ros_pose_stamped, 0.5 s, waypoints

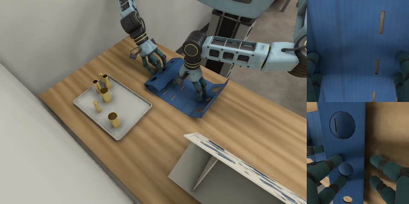R 405 -110 39, 0 62 -78, 0 -78 -62, 40, tips 19 -31 131, 19 26 131, -19 26 131, -19 -26 131. L 404 57 18, 1 7 -100, 0 -100 -7, 112, tips 19 66 131, 19 -66 131, -19 -66 131, -19 66 131. Base. Camera 840 243 594, -41 -38 -83, -63 77 -3
right_pose: {position: {x: 0.4046, y: -0.1096, z: 0.0395}, orientation: {x: -0.944, y: 0.002, z: -0.001, w: 0.330}}
right_gripper: {position: 0.0403}
right_thumb: {thumb_x: 0.0186, thumb_y: -0.0306, thumb_z: 0.1313}
right_index: {index_x: 0.0186, index_y: 0.0259, index_z: 0.1311}
right_middle: {middle_x: -0.0186, middle_y: 0.0260, middle_z: 0.1309}
right_ring: {ring_x: -0.0186, ring_y: -0.0263, ring_z: 0.1306}
left_pose: {position: {x: 0.4038, y: 0.0573, z: 0.0184}, orientation: {x: -0.999, y: 0.001, z: -0.004, w: 0.034}}
left_gripper: {position: 0.1117}
left_thumb: {thumb_x: 0.0186, thumb_y: 0.0661, thumb_z: 0.1313}
left_index: {index_x: 0.0186, index_y: -0.0662, index_z: 0.1309}
left_middle: {middle_x: -0.0186, middle_y: -0.0660, middle_z: 0.1312}
left_ring: {ring_x: -0.0186, ring_y: 0.0661, ring_z: 0.1307}
base: {forward: 0.0000, left: 0.0000, turn_left: 0.000}

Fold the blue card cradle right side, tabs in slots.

right_pose: {position: {x: 0.4053, y: -0.0894, z: 0.0382}, orientation: {x: -0.956, y: 0.002, z: 0.001, w: 0.292}}
right_gripper: {position: 0.0215}
right_thumb: {thumb_x: 0.0186, thumb_y: -0.0265, thumb_z: 0.1310}
right_index: {index_x: 0.0186, index_y: 0.0272, index_z: 0.1315}
right_middle: {middle_x: -0.0186, middle_y: 0.0272, middle_z: 0.1313}
right_ring: {ring_x: -0.0186, ring_y: -0.0267, ring_z: 0.1310}
left_pose: {position: {x: 0.4035, y: 0.0582, z: 0.0120}, orientation: {x: -0.999, y: 0.001, z: -0.002, w: 0.052}}
left_thumb: {thumb_x: 0.0195, thumb_y: 0.0650, thumb_z: 0.1314}
left_index: {index_x: 0.0186, index_y: -0.0669, index_z: 0.1304}
left_middle: {middle_x: -0.0186, middle_y: -0.0664, middle_z: 0.1307}
left_ring: {ring_x: -0.0186, ring_y: 0.0631, ring_z: 0.1319}
base: {forward: 0.0000, left: 0.0001, turn_left: 0.000}
